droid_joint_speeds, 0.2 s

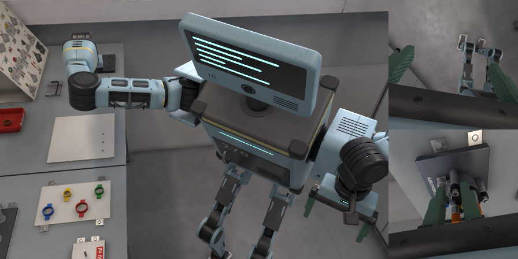R joints 130 42 82 98 83 78 -3, 46 -745 84, -16 -14 -98, 68 -73 -1, 22. L joints 31 128 30 129 -43 85 -133, 319 292 244, 0 0 -100, 0 -100 0, 110. Torso joints 367. Base. Camera 909 260 951, -65 -38 -66, -53 85 3

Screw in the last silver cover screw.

[0.28, 0.04, -0.05, 0.20, 0.23, -0.07, -2.08, 0.83, 0.00, 0.00, 0.00, 0.00, 0.00, 0.00, 0.00, 0.00, 0.000, 0.000, 0.000, 0.00]
